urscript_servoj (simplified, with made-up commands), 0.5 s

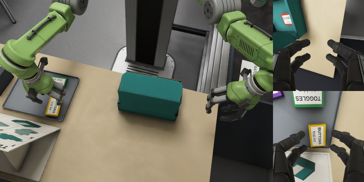R joints 4 19 48 39 54 -136 -51, 605 -218 72, -2 5 -100, -16 99 6, 56, tips 18 -36 147, 18 36 146, -18 35 146, -18 -36 147. L joints 32 2 77 32 85 -149 -54, 524 363 150, 14 -34 -93, 8 94 -33, 36, tips 19 26 146, 18 -26 147, -18 -27 147, -18 26 147. Torso joints 702. Base. Camera 886 173 841, -45 -11 -88, -27 96 2
right: servoj([0.0663, 0.3350, 0.8304, 0.6811, 0.9486, -2.3745, -0.8864])
right: rq_move(142)
right: set_thumb([0.018, -0.036, 0.147])
right: set_index([0.018, 0.036, 0.146])
right: set_middle([-0.018, 0.035, 0.146])
right: set_ring([-0.018, -0.036, 0.147])
left: servoj([0.5533, 0.0426, 1.3484, 0.5597, 1.4813, -2.6091, -0.9484])
left: rq_move(182)
left: set_thumb([0.019, 0.026, 0.146])
left: set_index([0.018, -0.026, 0.147])
left: set_middle([-0.018, -0.027, 0.147])
left: set_ring([-0.018, 0.026, 0.147])
set_torso([0.702])
set_base([0.000, 0.000, 0.0000])

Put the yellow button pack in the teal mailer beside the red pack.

right: servoj([0.0687, 0.3381, 0.7997, 0.6982, 0.9207, -2.3415, -0.9264])
right: rq_move(134)
right: set_thumb([0.018, -0.039, 0.147])
right: set_index([0.018, 0.039, 0.146])
right: set_middle([-0.018, 0.038, 0.146])
right: set_ring([-0.018, -0.039, 0.147])
left: servoj([0.5528, 0.0440, 1.3477, 0.5583, 1.4813, -2.6094, -0.9480])
left: set_thumb([0.018, 0.026, 0.147])
left: set_middle([-0.018, -0.026, 0.146])
set_base([0.000, 0.000, -0.0003])
